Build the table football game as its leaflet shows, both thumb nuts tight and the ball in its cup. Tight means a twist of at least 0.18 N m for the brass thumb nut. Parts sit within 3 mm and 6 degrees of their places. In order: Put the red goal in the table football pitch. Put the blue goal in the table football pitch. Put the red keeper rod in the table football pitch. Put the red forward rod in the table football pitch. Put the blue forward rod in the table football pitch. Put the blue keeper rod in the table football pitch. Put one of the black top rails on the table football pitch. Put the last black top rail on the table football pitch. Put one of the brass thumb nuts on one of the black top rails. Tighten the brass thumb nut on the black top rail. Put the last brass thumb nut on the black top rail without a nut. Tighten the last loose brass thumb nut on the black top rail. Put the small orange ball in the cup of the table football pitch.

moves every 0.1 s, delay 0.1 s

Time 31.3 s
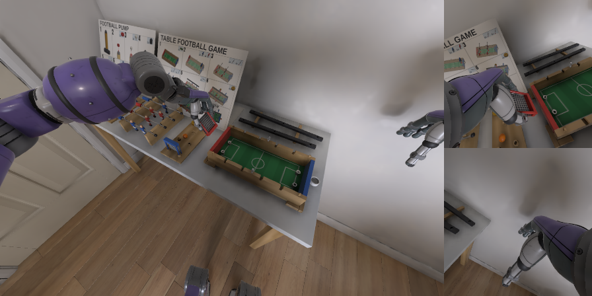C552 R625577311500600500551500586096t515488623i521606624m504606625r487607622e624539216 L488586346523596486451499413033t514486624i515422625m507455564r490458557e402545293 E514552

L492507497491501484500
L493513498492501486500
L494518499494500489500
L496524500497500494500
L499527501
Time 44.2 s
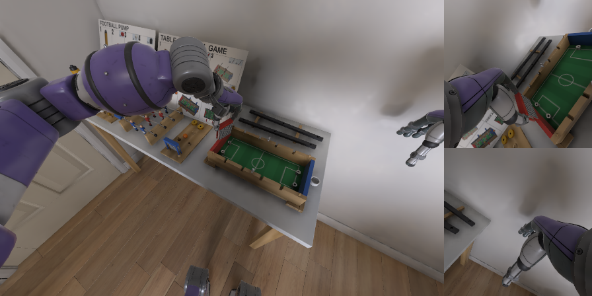C552 R625577311500600500551500586096t515488623i521606624m504606625r487607622e624539216 L506579338490599512422499438033t515489624i516426625m507456568r490459560e418543305 E514552

L500499501499519499500e491496496
L500499501499519499500
L499499500499519500500
L499500499498519500500
L499500500498519499500
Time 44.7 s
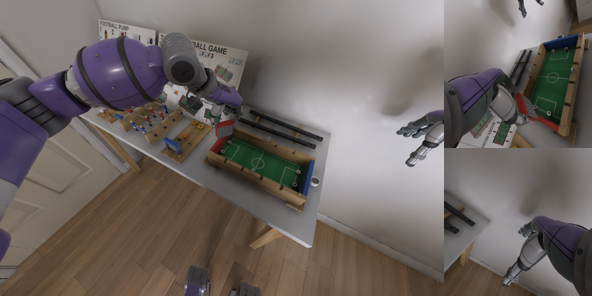C552 R625577311500600500551500586096t515488623i521606624m504606625r487607622e624539216 L506579338495599513405499468033t515489624i516426625m507456568r490459560e415542303 E514552

L499500501499519500500
L499501500499519500500t502496500i500504500
L499501500499519500500
L499501500499518500500
L500500500499519500500
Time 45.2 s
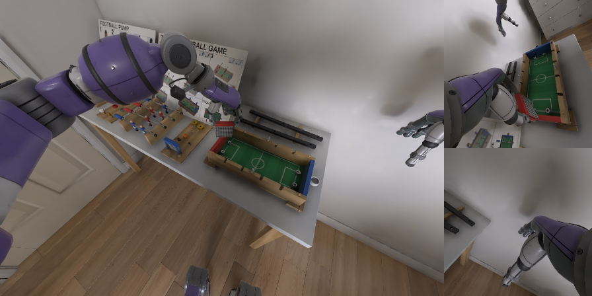C552 R625577311500600500551500586096t515488623i521606624m504606625r487607622e624539216 L505579338500599511400499502033t516489624i515426625m507456568r490459560e416543304 E514552

L500500499499519501500e510498506
L500499499499519501500
L500499500499519501500t499496500
L500500500499519500500
L499501500499518500500
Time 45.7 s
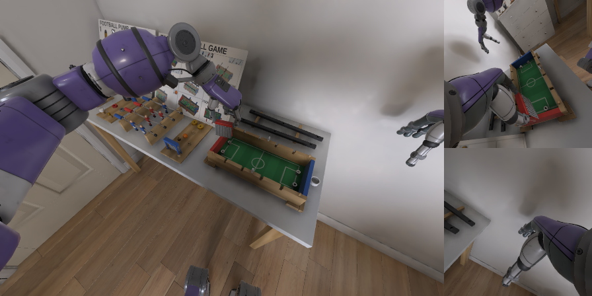C552 R625576311500600500551500586096t515488623i521606624m504606625r487607622e624539216 L505579337502600509407499536033t516489625i515426625m507456568r490459560e421542306 E514552

L499501500499518501500
L500500501499519501500
L500500501499519501500
L500500500499519501500
L500500500500519501500
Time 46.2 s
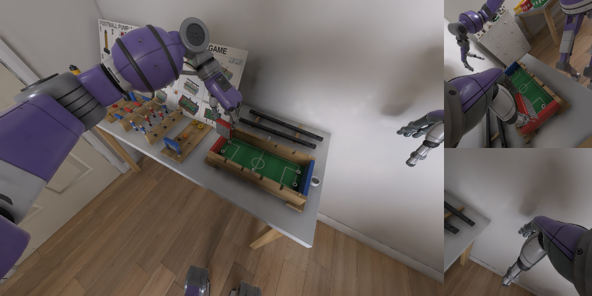C552 R625576311500600500551500586096t515488623i521606624m504606625r487607622e624539216 L505579337504600506424499565033t515489625i515426625m507456568r490459560e429543309 E514552

L500500500500519501500e518493506
L500500500500519502500
L500499500500518502500
L500500500499518501500
L499500500499519501500
